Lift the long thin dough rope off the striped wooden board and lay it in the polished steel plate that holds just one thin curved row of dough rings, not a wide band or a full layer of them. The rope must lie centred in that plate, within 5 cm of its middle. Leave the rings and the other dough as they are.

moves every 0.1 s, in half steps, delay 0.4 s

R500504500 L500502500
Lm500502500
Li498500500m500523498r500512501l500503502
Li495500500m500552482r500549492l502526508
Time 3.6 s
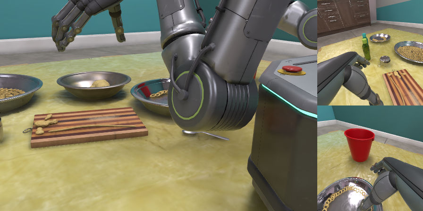C518 R555526549467591525576510565114t518487647i525624648m505625649r485625645l467623622e604519465 L462521432481590540591501541114t518513647i525376648m505376649r485375645l467377622e519536366

Li494500499m502564454r502570465l507563495
Lm503545450r503558437l509571461
Li498499500m502519465r503527449l506545446
Ll501512458
Li499500500m500501492l500500484
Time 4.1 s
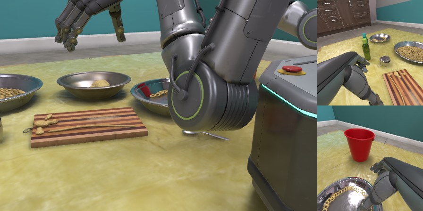C518 R555526549467591525576510565114t518487647i525624648m505625649r485625645l467623622e604519465 L462521432481589540591501541098t518513647i522376648m504417639r485410642l468395629e519536366

Li499503501m500500494r500499495l500499493
R508504504 L499508508500506500500t500497501i500509502
R523504508 L495514521500514500500t500493501i500512501
R544504514 L492522535501526502500t500490501i500513501r500500499
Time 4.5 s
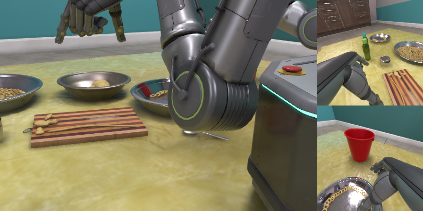C518 R555526549467591525576510565114t518487647i525624648m505625649r485625645l467623622e604519465 L462521432481589540591501541083t518513647i519376648m507448594r488453584l474454576e519536366

R556502517 L490528546502534503500t500489500i500510500
R568504521 L489534551501542504500t500490500i500510500
R572504523 L489540554502544503500t500490500i500510495
R571504521 L489544554502546503500t500490499i500511489
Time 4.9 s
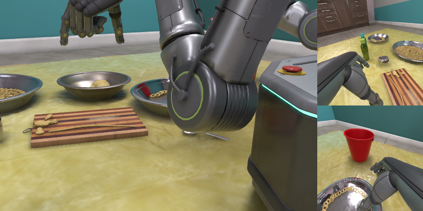C518 R557526549467591525576510565114t518487647i525624648m505625649r485625645l467623622e605519465 L462522433483589541593501536072t518508648i518387649m507448588r488452579l474454571e519536366

R565504520 L489546554502546503500t500490495i501510484
R556502517 L489546554503548505500t499489488i501509485
R546502514 L488548552503548505500t500490483i501508491
R531504510 L488550550502548503500t501492485i501509497
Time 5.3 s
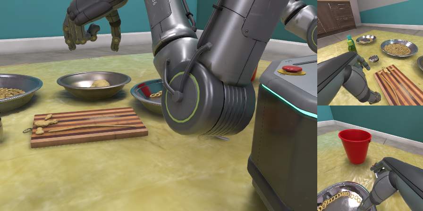C518 R568526553466591525576510565114t518487647i525624648m505625649r485625645l467623622e613523469 L460527442491589544599503514052t518494648i518402647m507448588r488452579l474454571e517535361

R516504506 L490552548502546503500t502492491i501503499
L489554547504546502500t501491497i500504500
L490556546504546502500t499500501i500502499
L489556544504546502500t499496501i501508497m500500497r500500497l501499498
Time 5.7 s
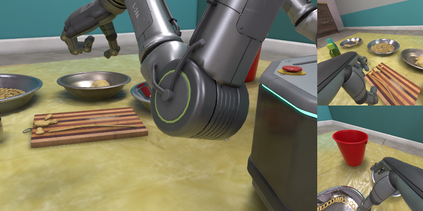C518 R577526556466591525576510565114t518487647i525624648m505625649r485625645l467623622e622525473 L458535451502589546599505486031t518480634i520414630m507448588r488452579l474454571e513534356

L491558543503546505500t500503499i500502500m500499500r500500499l501500500
L490558541503546505500t501498499i500500501m500500501
L490560538503546505500t501496499r500500501l500500501
L491562536502546503500t501493498i501505498m500500499r500500499l500500499
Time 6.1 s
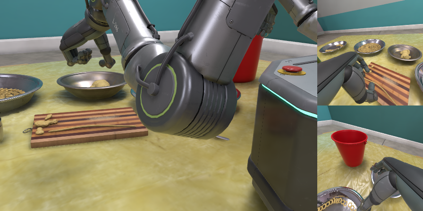C518 R579526556466591525576510565114t518487647i525624648m505625649r485625645l467623622e624525474 L457544459513589545592507460022t519473629i520419629m507448588r488452579l474454571e508532353

L492564535502546503500t501500500i500500501m500500501r500500501l500500501
L491564533502548503500t501500500i500500501m500500501l500500501
L492566530504548502500t500500501i499497501m500500501r500500501l500500501
L492566527504546502500
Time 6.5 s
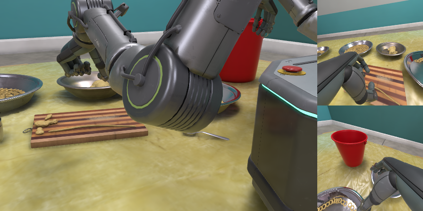C518 R579526556467591525576510565114t518487647i525624648m505625649r485625645l467623622e623525474 L456553466522588541577509437018t520470628i521421629m507448588r488452578l475454571e504530354

L494568526502546503500
L494566523502544503500
L495562521502542503500
L496554515502534503500
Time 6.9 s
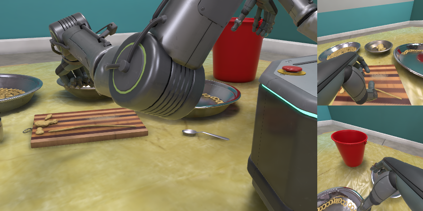C518 R579526556467591525576510565114t518487647i525624648m505625649r485625645l467623622e623525474 L455564471532589534557511419016t520468628i520421630m507448589r488452579l474454571e498527360

L498544511502528503500
L499530508501520502500
hold
hold
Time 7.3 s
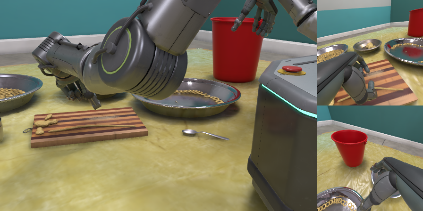C518 R579526556467591525576510565114t518487647i525624648m505625649r485625645l467623622e623525474 L455574474538589527534513407016t520468628i520420629m507448588r488452579l474454571e493523370

L500504500
hold
hold
hold
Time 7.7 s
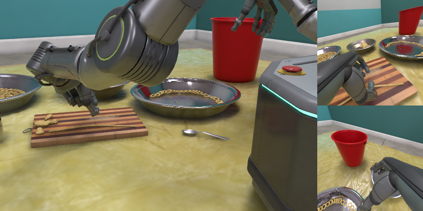C518 R579526556467591525576510565114t518487647i525624648m505625649r485625645l467623622e623525474 L454579475540589523524514404016t520468628i520420629m507448588r488452579l474454571e490519377

hold
R501506502 L500506500
R501508502
L498506501
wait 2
L500504500
hold
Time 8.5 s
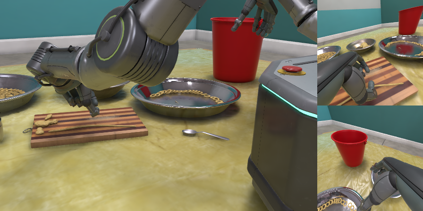C518 R579526556467591525576510565114t518487647i525624648m505625649r485625645l467623622e624525474 L455579475540589523524514404016t520468628i520420629m507448588r488452579l474454571e490519377

L500506500498500504500t500498500i500502500
L497512500492500513500t501495500i501505500
L493520500486498522500
L492526499482498530500t500497500i500504500
L491530497480498534500i500502500
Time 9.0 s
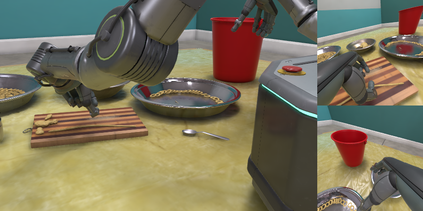C518 R579526556467591525576510565114t518487647i525624648m505625649r485625645l467623622e624525474 L454579475540589523524514404016t520468628i520420629m507448588r488452579l474454571e490519377

L493532497478498535500t500501500i499500500
L494532499480498534500t500500499i501504499m500500499r500500499l500500499
L496530501482498530500t500501500i500501500m500499500
L497530502486498525500t500499499i500502499
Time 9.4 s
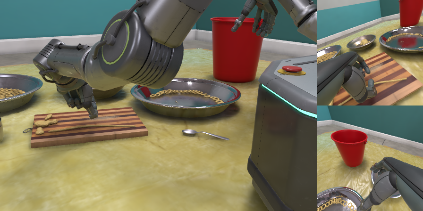C518 R579526556467591525576510565114t518487647i525624648m505625649r485625645l467623622e624525474 L453582475528595516523509403009t521463628i521425630m507448588r488452579l474454571e492521377

L498530501490498517500t500499500i500499500m500500501l501500500
L500532500r500500501
L500528500
L498522501
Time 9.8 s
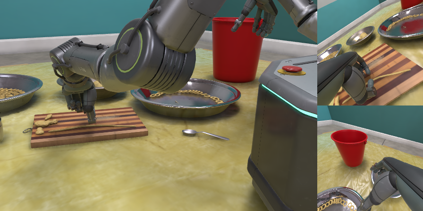C518 R579526556467591525576510565114t518487647i525624648m505625649r485625645l467623622e624525474 L451588474510599505523502403008t521463628i521427629m507448588r488452578l474454571e497523379

L500514500
L500508500
hold
Li499500501
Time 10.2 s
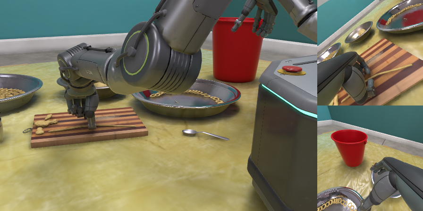C518 R579526556466591525576510565114t518487647i525624648m505625649r485625645l467623622e624525474 L451592474505600502524500403007t521463628i521426629m507448589r488452579l475454571e500525381

hold
hold
L499508498
L499510498
hold
Li499499501
L500510497t500500501
Li499498502
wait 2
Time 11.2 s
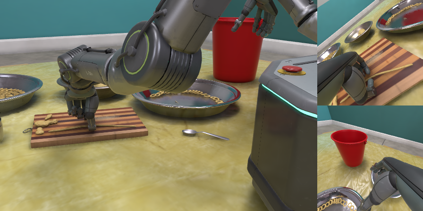C518 R579526556466591525576510565114t518487647i525624648m505625649r485625645l467623622e624525474 L451593474505600502524501403007t521462628i521427629m507449588r488452579l475454571e500524382

Lt500499500i500501501
L499508498t500496501i500504501
Lt500496500
L500508497t500496500i501505500
Lt500497500i501505500
hold
Lt500497500i500504500
Lt500497500i500504500
Lt500497500i500504500
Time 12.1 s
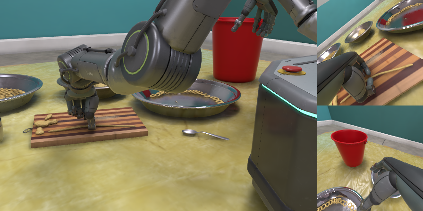C518 R579526556466591525576510565114t518487647i525624648m505625649r485625645l467623622e624525474 L451593474505600502524501403001t521458628i522430629m507449588r488452579l475454571e500524382

Lt500497500i500504500
Lt500496500i501504500
Lt500496500
Lt500496500i501504499
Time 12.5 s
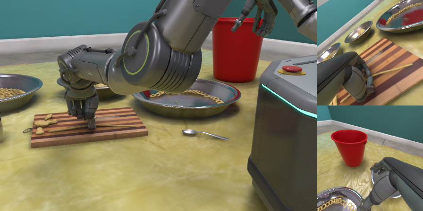C518 R579526556466591525576510565114t518487647i525624648m505625649r485625645l467623622e624525474 L451593474505600502524501403000t521455628i522435629m507449588r488452579l475454571e500524381

L502506499t500499499i500502499r500500499
L500504500t500497498i500504498m500500497r500500497l500499497
L500502500m500500496r500500496l500500497
L500496500l500500497
L500490500m500500496r500500496l500500497
L500480500m500500496
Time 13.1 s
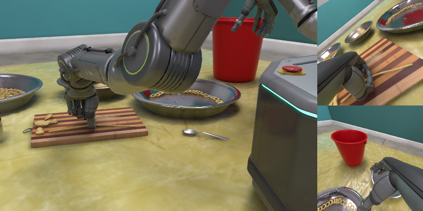C518 R579526556466591525576510565114t518487647i525624648m505625649r485625645l467623622e624525474 L451592474505600502524501403000t521453628i523438630m507449588r488452578l475454571e500524381

L500468500m500500496r500499497l501499497
L500458500m500500497l500499498
L498448501m500499498r500499498
L498444501r499498499
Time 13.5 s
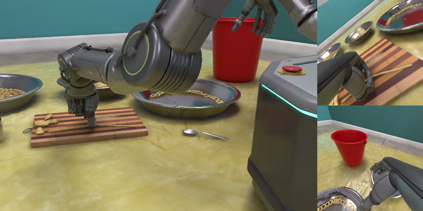C518 R579526556467591525576510565114t518487647i525624648m505625649r485625645l467623622e624525474 L451591474505600502524500403000t521453628i523438630m508448583r488452573l474453566e500525381

L498444501r499499499
L500456500
hold
hold
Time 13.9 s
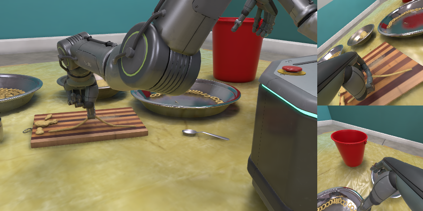C518 R579526556466591525576510565114t518487647i525624648m505625649r485625645l467623622e624525474 L451583474505600502524501403000t521453628i523438630m508448579r489451571l474452564e499525379

hold
hold
L503482505502500499500
L509460509503498498500
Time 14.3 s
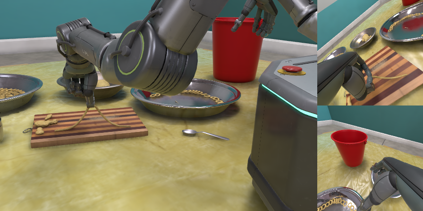C518 R579526556466591525576510565114t518487647i525624648m505625649r485625645l467623622e624525474 L451576474505600502524501403000t521453628i523438630m508447579r488451570l474452564e498524378

L515438519507498493500
L524428527512496489500
L536422541520494483500
L545422551527494479500
L552432557533494474500
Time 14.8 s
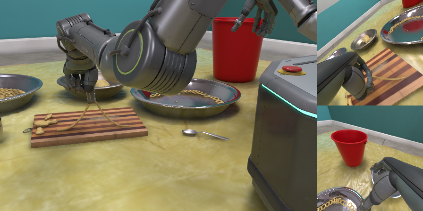C518 R579526556466591525576510565114t518487647i525624648m505625649r485625645l467623622e624525474 L452572475505600503524502403000t521453628i523438630m508447579r488451570l474452564e497524378

L554444560537494472500
L559456564538494471500
L564462570539496473500
L573468581539498475500
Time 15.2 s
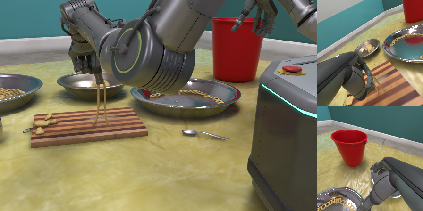C518 R579526556466591525576510565114t518487647i525624648m505625649r485625645l467623622e624525474 L458559482514598515528511405000t521453628i523438630m508447579r488451570l474452564e497524378

L579472589537498476500
L585478594532500480500
L586484599526500484500
L588492602
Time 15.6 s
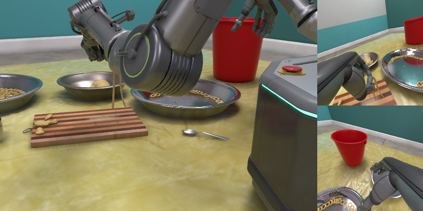C518 R579526556466591525576510565114t518487647i525624648m505625649r485625645l467623622e624525474 L468550495528589537533527410000t521453628i523438630m508447579r488451570l474452564e500525379

L589500604
L590506605
L590510605
L590512605
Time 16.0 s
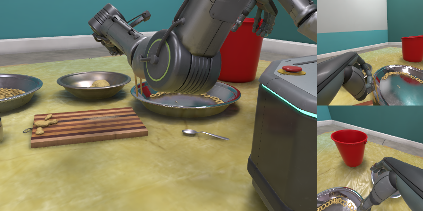C518 R579526556467591525576510565114t518487647i525624648m505625649r485625645l467623622e624525474 L483545511537577552537539415000t521453628i523438630m508447579r488451570l474452564e509527387

L589516604497500500500
L587520603
L585526601496500498500
L582534596
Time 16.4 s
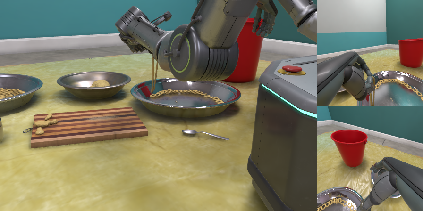C518 R579526556467591525576510565114t518487647i525624648m505625649r485625645l467623622e624525474 L497546529538576553537540416000t521453628i523438630m508447579r488451570l474452564e519525402

L575542589494500499500
L561550574
L548556559496500501500
L535562539497500500500
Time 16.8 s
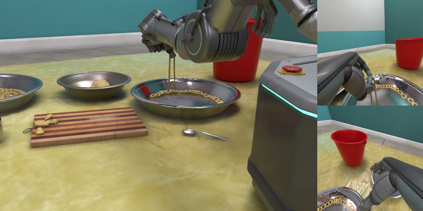C518 R579526556467591525576510565114t518487647i525624648m505625649r485625645l467623622e624525474 L512549547539576551537538415000t521453628i523438630m508447579r488451570l474452564e527519417

L521564520497500500500
L512566504496498501500
L506570488494498499500
L504574475493498500500
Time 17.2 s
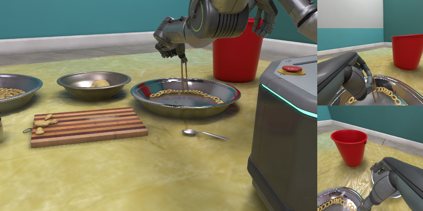C518 R579526556467591525576510565114t518487647i525624648m505625649r485625645l467623622e624525474 L523556559540577549537536414000t521453628i523438630m508447579r488451570l474452564e530509430

L504576463491498501500
L504576456491498501500
L507574454488500501500
L507570454488500501500
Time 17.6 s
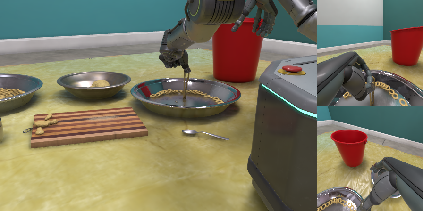C518 R579526556466591525576510565114t518487647i525624648m505625649r485625645l467623622e624525474 L525567560540578548537534414000t521453628i523439630m508447579r488451570l474452564e529501437

L507566451488500501500
L506564449488498501500
L506560449487498502500
L506556449487498502500
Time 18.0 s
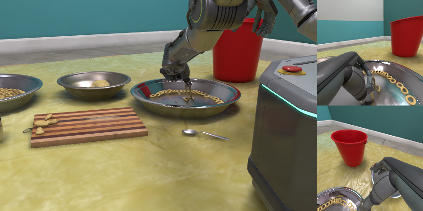C518 R579526556466591525576510565114t518487647i525624648m505625649r485625645l467623622e624525474 L526579552540581544538529412000t521453628i523439630m508447579r488451570l474452564e530504435

L507548454488498501500
L504540461490500500500
L503528473493500500500
hold
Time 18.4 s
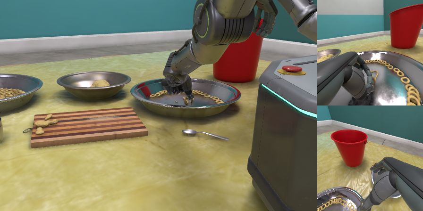C518 R579526556466591525576510565114t518487647i525624648m505625649r485625645l467623622e624525474 L528588543539584538538523411000t521453628i523439630m508447579r488451570l474452564e533511428

L501510494
hold
hold
hold
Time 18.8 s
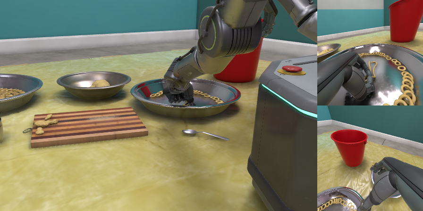C518 R579526556466591525576510565114t518487647i525624648m505625649r485625645l467623622e624525474 L529594536538586534539518410000t521453628i523439630m508447579r488451570l474452564e535516423

Lt500498499i500501499
Lt500503499i499495499m500501503r500500502l501500502
Lt500508500i499489500m500502505r500501506l500500504
Lt500510500i498488500m500500504r500501504l500500504
Lm500500503l500500503
Lm500500503r500500502
Li500499500m500500503l501500502
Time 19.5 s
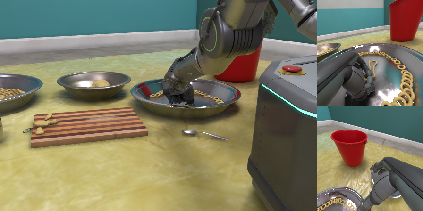C518 R579526556466591525576510565114t518487647i525624648m505625649r485625645l467623622e624525474 L529594536538586533539518410000t521453628i522437629m508448580r488451571l474452564e536517422

Lm500500503r500500502
L500502500t500503500i500497500r500500502l501501501
L500498500t500507501i499494500
L501492502t500508500i499493500l500501501
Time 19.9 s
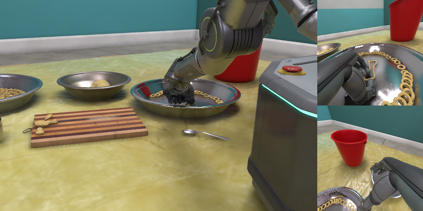C518 R579526556466591525576510565114t518487647i525624648m505625649r485625645l467623622e624525474 L529594536538586533539518410008t521463628i521425629m508449586r488452576l474452569e536517422

L501486502i499495500
L500478500
L499472498
L498472501l501500500
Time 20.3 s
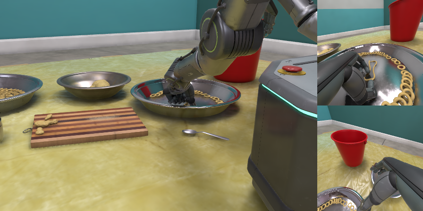C518 R579526556466591525576510565114t518487647i525624648m505625649r485625645l467623622e624525474 L529594536538586534539518410015t520468628i520421630m508449588r488452578l475453570e536517422

hold
hold
L500502500
hold
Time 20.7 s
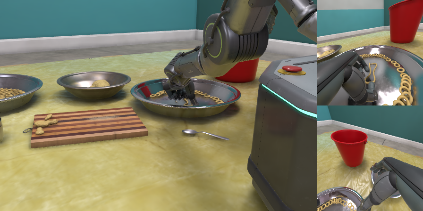C518 R579526556466591525576510565114t518487647i525624648m505625649r485625645l467623622e624525474 L529589536538586534539518410021t520471628i520417630m508449588r488452578l474453571e538519419

hold
L486484508
L468462517
L442438521
L421426519
L402422513
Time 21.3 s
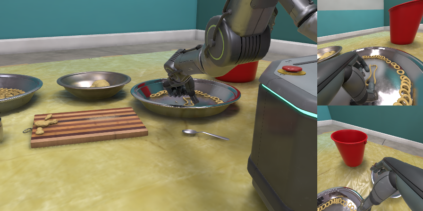C518 R579526556466591525576510565114t518487647i525624648m505625649r485625645l467623622e624525474 L529588536538586534539518410021t520471628i520417630m508449588r488452578l475453571e538520418

L393420507
L384426498
L378430493
L374440483
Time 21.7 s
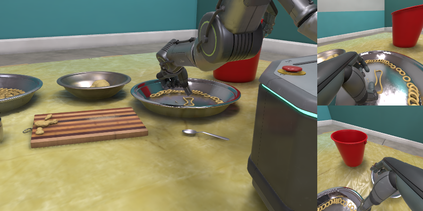C518 R579526556466591525576510565114t518487647i525624648m505625649r485625645l467623622e624525474 L521579539538586534539518410021t520471628i520417630m508449588r488452578l475453571e534519419

L373448479
L377458474
L386466472
L403476473
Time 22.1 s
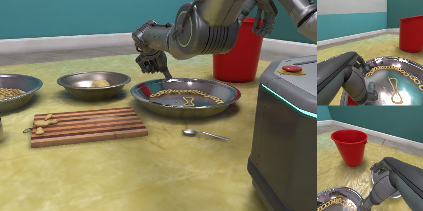C518 R579526556466591525576510565114t518487647i525624648m505625649r485625645l467623622e624525474 L502565539538586534539518410021t520471628i520417630m508449588r488452578l475453571e521515419

L422486476
L451494486
L475500493
hold
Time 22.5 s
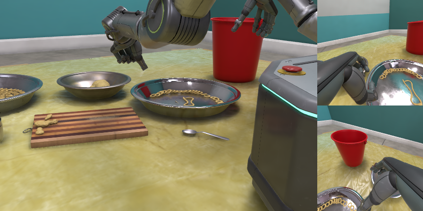C518 R579526556466591525576510565114t518487647i525624648m505625649r485625645l467623622e624525474 L482557534538586533539518409021t520471628i520417630m508449588r488452578l475453571e506510418

hold
hold
hold
hold
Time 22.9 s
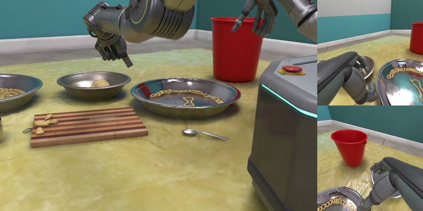C518 R579526556466591525576510565114t518487647i525624648m505625649r485625645l467623622e624525474 L472554531538586534538518410021t520471628i520417630m508449588r488452578l475453571e499507416

hold
hold
hold
hold
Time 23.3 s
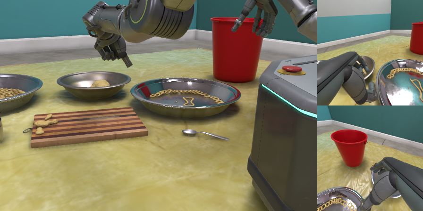C518 R579526556466591525576510565114t518487647i525624648m505625649r485625645l467623622e624525474 L471554531538586534539518410021t520471628i520417630m508449588r488452578l475453571e499507416

hold
hold
hold
hold
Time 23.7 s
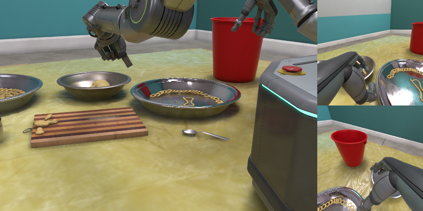C518 R579526556466591525576510565114t518487647i525624648m505625649r485625645l467623622e624525474 L471554531538586534539518410021t520471628i520417630m508449588r488452578l475453571e499507416

done
